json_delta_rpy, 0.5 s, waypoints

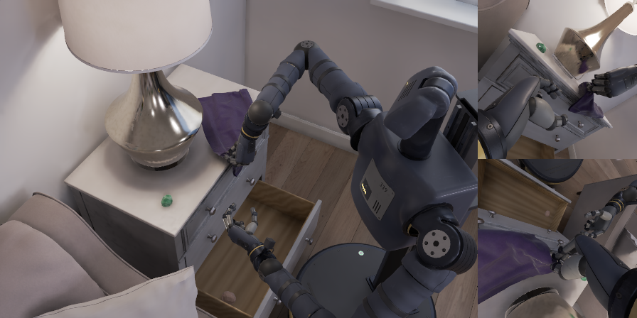R 406 -380 798, 55 -54 -64, -11 71 -70, 0, tips 17 41 124, 26 51 126, 6 47 124, -10 43 56, -22 42 51. L 409 -218 716, -39 -92 -3, -92 39 -7, 44, tips 15 -17 124, 24 -77 125, 6 -76 125, -10 -41 66, -22 -39 60. Camera 692 661 2007, -19 -63 -75, -96 28 1

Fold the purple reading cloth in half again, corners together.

{"right": {"position": {"x": -13.1, "y": -0.9, "z": 40.2}, "rotation": {"roll": 12.1, "pitch": 8.3, "yaw": -10.4}, "thumb": {"thumb_x": 2.7, "thumb_y": 31.0, "thumb_z": -16.1}, "index": {"index_x": -8.1, "index_y": -17.8, "index_z": -8.2}, "middle": {"middle_x": -1.1, "middle_y": -13.3, "middle_z": -8.4}, "ring": {"ring_x": -0.1, "ring_y": 0.1, "ring_z": -0.4}, "little": {"little_x": 0.3, "little_y": 0.0, "little_z": 0.1}}, "left": {"position": {"x": -45.1, "y": -5.8, "z": 18.7}, "rotation": {"roll": -0.3, "pitch": 0.2, "yaw": 2.1}, "thumb": {"thumb_x": -0.4, "thumb_y": 0.7, "thumb_z": -0.2}, "middle": {"middle_x": 0.2, "middle_y": -0.1, "middle_z": 0.1}, "ring": {"ring_x": 0.0, "ring_y": 0.5, "ring_z": 0.4}, "little": {"little_x": -0.2, "little_y": -0.2, "little_z": -0.5}}}
